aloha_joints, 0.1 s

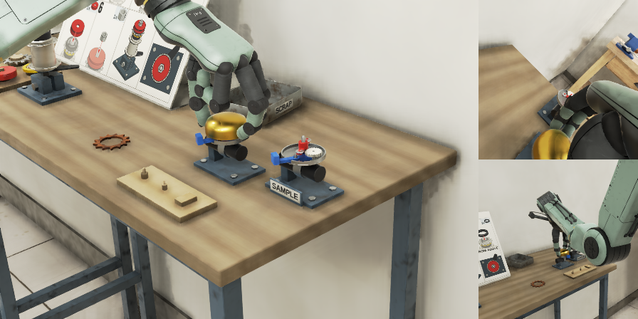R joints 25 20 92 -33 -93 57, 559 -336 76, 0 0 -100, 1 -100 0, 52, tips 16 20 148, 32 91 150, 9 93 150, -13 50 68. Torso joints 668. Camera -194 -957 484, 70 56 -43, 61 -79 -5
[0.436, 0.346, 1.609, -0.577, -1.627, 0.999, 0.46, 0.016, 0.020, 0.148, 0.032, 0.091, 0.150, 0.009, 0.093, 0.150, -0.013, 0.050, 0.068, 0.668]

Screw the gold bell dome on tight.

[0.420, 0.378, 1.560, -0.620, -1.690, 1.122, 0.33, 0.022, 0.038, 0.146, 0.030, 0.083, 0.149, 0.008, 0.083, 0.148, -0.013, 0.051, 0.067, 0.668]
